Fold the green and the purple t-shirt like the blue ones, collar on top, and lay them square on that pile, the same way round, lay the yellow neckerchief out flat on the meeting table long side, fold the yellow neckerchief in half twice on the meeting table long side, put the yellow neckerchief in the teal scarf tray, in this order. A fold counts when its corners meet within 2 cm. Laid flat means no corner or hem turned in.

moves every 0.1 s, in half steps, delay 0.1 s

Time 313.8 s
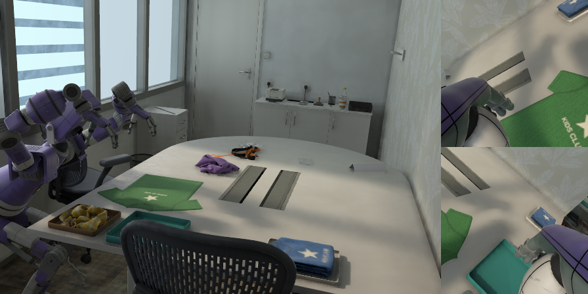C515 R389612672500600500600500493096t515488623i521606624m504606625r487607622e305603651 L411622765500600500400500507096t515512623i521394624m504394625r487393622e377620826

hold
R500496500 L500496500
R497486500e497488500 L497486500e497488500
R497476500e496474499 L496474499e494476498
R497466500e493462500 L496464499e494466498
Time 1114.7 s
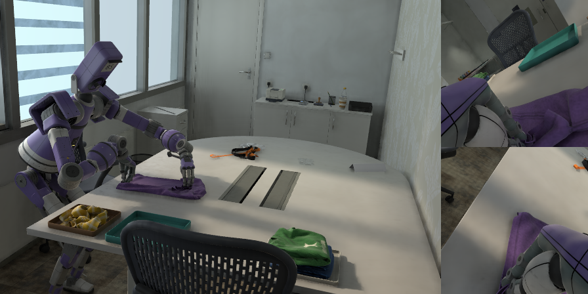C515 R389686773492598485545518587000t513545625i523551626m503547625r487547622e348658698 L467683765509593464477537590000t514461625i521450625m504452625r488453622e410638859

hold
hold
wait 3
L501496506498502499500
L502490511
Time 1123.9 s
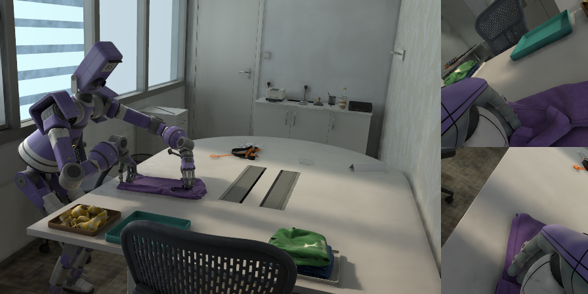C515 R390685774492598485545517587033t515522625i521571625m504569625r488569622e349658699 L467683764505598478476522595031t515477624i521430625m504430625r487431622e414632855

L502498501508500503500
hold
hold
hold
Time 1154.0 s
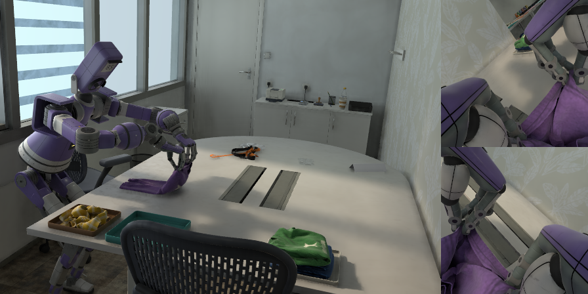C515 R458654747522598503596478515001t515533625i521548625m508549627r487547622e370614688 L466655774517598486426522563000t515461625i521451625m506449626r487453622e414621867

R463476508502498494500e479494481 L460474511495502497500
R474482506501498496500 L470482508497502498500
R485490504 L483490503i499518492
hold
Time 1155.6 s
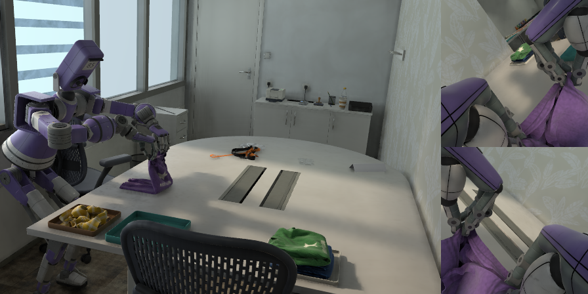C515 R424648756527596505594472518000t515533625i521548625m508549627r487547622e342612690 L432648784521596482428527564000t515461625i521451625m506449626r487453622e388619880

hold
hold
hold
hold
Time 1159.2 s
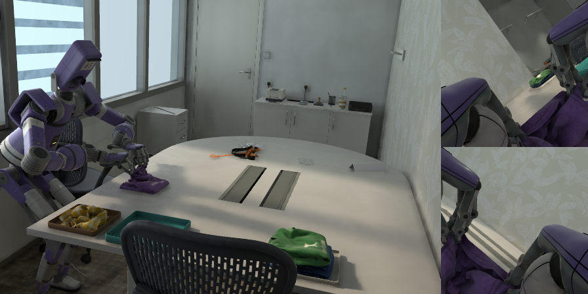C515 R401668761561579508578438510000t515533625i521548625m508550627r487547622e317639687 L408668789548579462438561550000t515461625i521451625m506449626r487453622e363641895

R488518504501502496500 L490520503496498495500
R485522504501502496500 L488524504496498495500
R485526504500502493500 L485526504496498495500
R485528504500502493500 L485528504496498495500
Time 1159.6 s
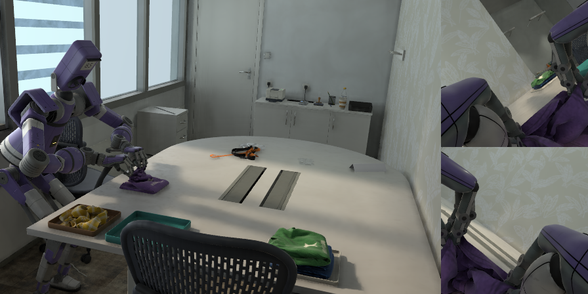C515 R398672761564577508576436509000t515534625i521548625m508550627r487547622e315642688 L406672789550577460440564548000t515461625i521451625m506449626r487453622e359645896

R485528504500500493500e487514505 L485528504496498495500
R486528502500500493500 L486526502496500495500
R489520502502500494500 L489522502496500495500
R492516501 L490518503
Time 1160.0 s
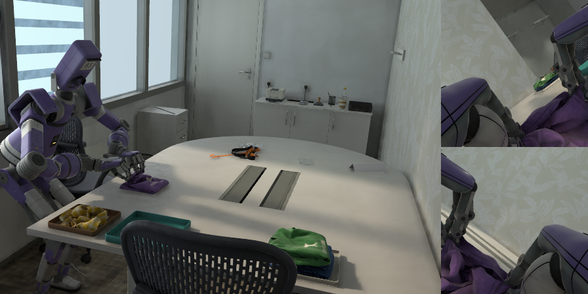C515 R396677762567573507573432509000t515534625i521548625m508550627r487547622e311646689 L404677790553574459442567545000t515461625i521451625m506449626r487453622e355649896

R497510500 L494510501498500499500
hold
R500500500 L500500500
hold
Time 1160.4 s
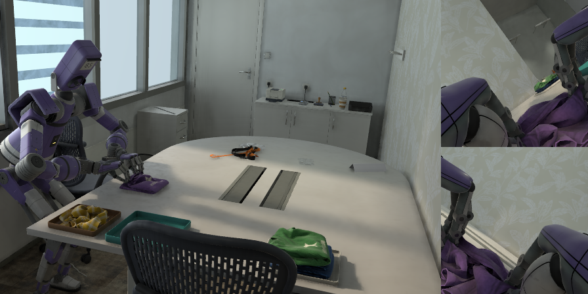C515 R394680762569572508572431508000t515534625i521548625m508550627r487547622e310647690 L402680790555572458443569544000t515461625i521451625m506449626r487453622e353650896

hold
hold
hold
R501500498
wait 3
Rt503530487i498484492m497490494r500502500 Lt503472487i499514493m499509495r500498500
Rt501515494i500499498m496501497r500509500 Lt501489495i500498500m498498498r499491501
Rt500496499i501516501m496516499r499518500 Lt501508499i502486501m498486500r499484501
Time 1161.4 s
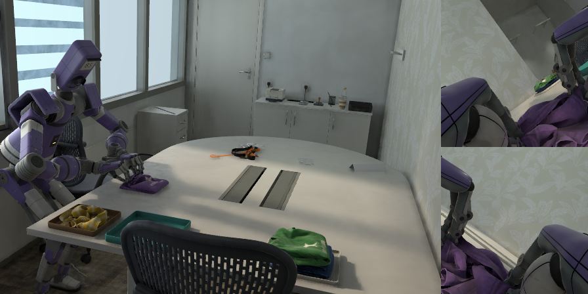C515 R395680762569572508572431508001t515534625i521549625m508550627r487548622e310647690 L402680790555572458443569544000t514461625i518449625m506449626r487451622e353650896

Rt500488500i500520500m498516499r500520500 Lt501515500i503482500m499482500r500483500
Rt500484501i499520499m498517499 Lt500519501i501483499m500485500r501490499
Rt500491501i499509500m499508500r501507500 Lt500510500i500492499r501492499
Rt500498500 Lt500503500m500498500
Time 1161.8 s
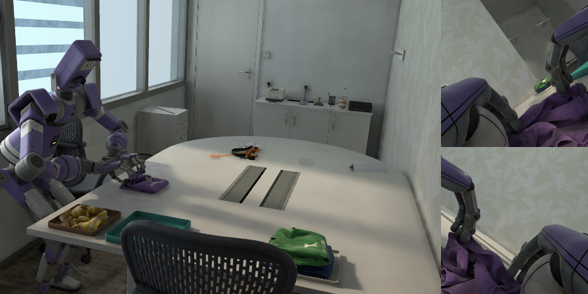C515 R395680762569572508572431508032t515523624i521571625m504570625r487569622e310647690 L402680790555572458443569544030t515476625i521431625m504431625r487434622e353650896

Lt500499500r500497500
Ri500499500
R499500502
R497502500 L499502502
R494502501
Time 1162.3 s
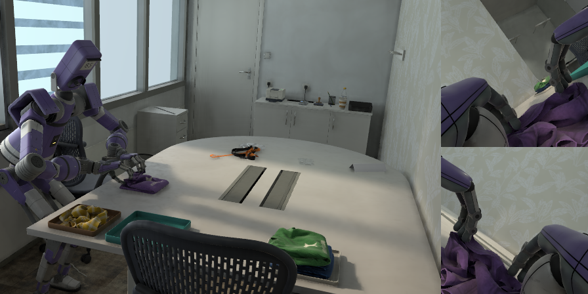C515 R394680762569572508572431508033t515523624i521571626m504571626r488571622e310647690 L402680790555572458443569544031t515476625i521430625m504430626r487430621e353650896

R491500499499500502500 L495500504502500501500
R488500499499500504500 L489498505504500505500
R486498500499500509500 L488496506507500507500
R483498500498500513500 L487494508509502509500
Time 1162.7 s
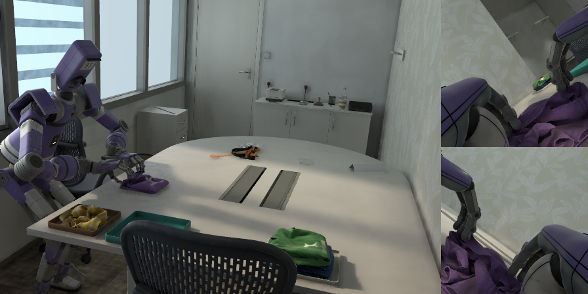C515 R393680762568573508573432508033t515523624i521571625m504571626r488571622e309647689 L401680791553574459442568545031t515476625i521430625m504430626r487430621e352649897

R483494500497498518500 L486494510510502514500
R482492497497496522500 L485492511513504519500
R482488495496494527500 L485488511517506522500
R483486496496494529500e520458482 L487486511518506523500
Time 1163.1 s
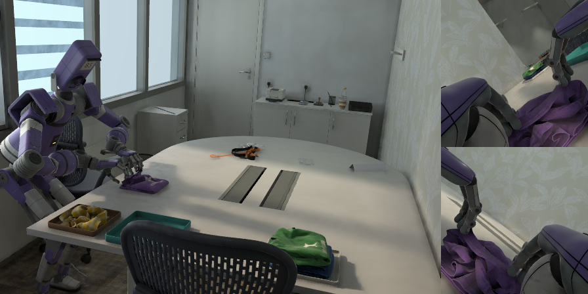C515 R388679762557582507581442511033t515523624i521571625m504571626r488571622e309643687 L397679794545582464436557551031t515476625i521430625m504430626r487430621e355645899

R488484496496494529500 L493484510519506521500
R493482495495492528500 L499482509519508521500
R499478494493488527500 L501478508519510521500e534454500
R501474491493488527500 L504474508518512520500e534452497
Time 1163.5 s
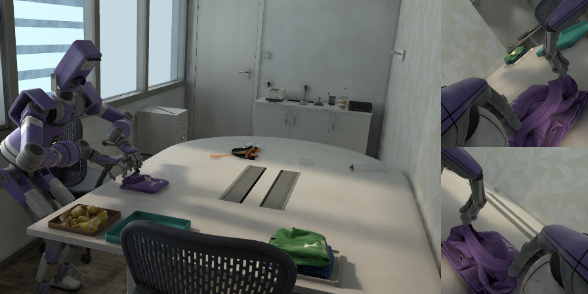C515 R385676761536593506591464518033t515523624i521571625m504571626r488571622e314635684 L395676796527593476431536563031t515476625i521430625m504430626r487430621e361637900

R501476491494490525500 L504476508516510519500
R500482493496492519500 L504482505513508516500
R501486496498496513500 L500486503509506511500
hold
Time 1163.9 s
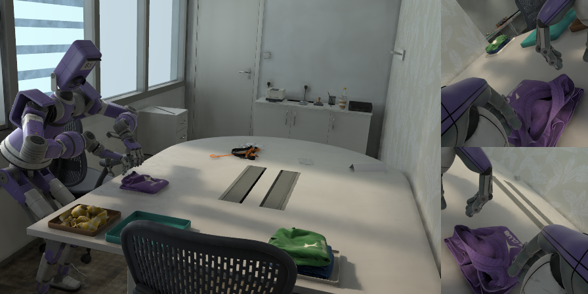C515 R384671759520598505594480526033t515523624i521571625m504571626r488571622e318625682 L395671798514598485433520571031t515476625i521430625m504430626r487430621e367629899

R500498500
hold
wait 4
R503498502499502504500t500494500i500506500m500506500r500506500 L500496497503498502500t500506500i500495500m500495500r500494500
R507494507497504510500t500488500i500512500m500511500r500512500 L498494496507494507500t500511500i500489500m500489500r500489500
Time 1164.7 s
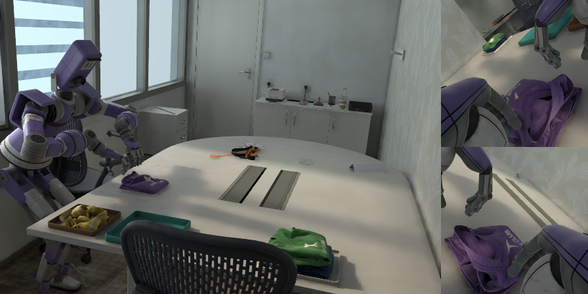C515 R384671759518598505595481526033t515523624i521571625m504571626r488571622e319624682 L395671798513598486433519572031t515476625i521430625m504430626r487430621e368628898

R510492510497508518500t500484500i500516500m500515500r500515500 L495492497512492514500t500516500i500485501m500485500r500485500
R512490511497510522500t500483500i500517500m500516500r500517500 L493490495516492516500t500517500i500484500m500483500r500484500
R514488512495510524500t500483500i500516500m500517500r500517500 L495488494514490518500t500518500i500483500m500483500r500484500
R514486512494510523500t500485500i500514500m500515500r500514499 L495486494514490518500t500516500i500485500m500484500r500484500
